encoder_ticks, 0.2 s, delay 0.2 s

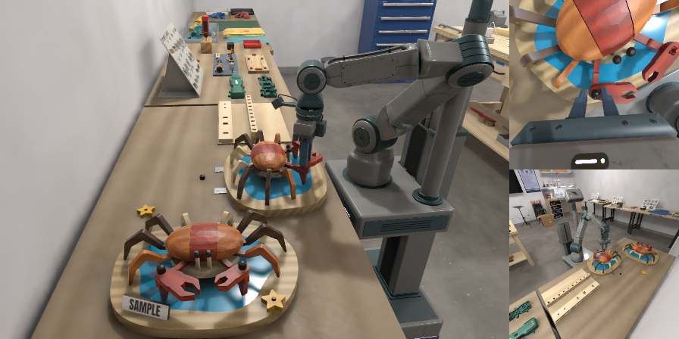R joints 66 -43 68 125 40 78 15, 334 176 104, 0 0 -100, -50 -87 0, 26. Torso joints 393. Base. Camera 594 1050 593, -12 -86 -50, -99 14 0
2802,1557,2822,3465,2506,2939,2215,26,393,0,0,2048

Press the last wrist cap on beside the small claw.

2810,1576,2798,3412,2475,2982,2228,26,393,0,0,2048
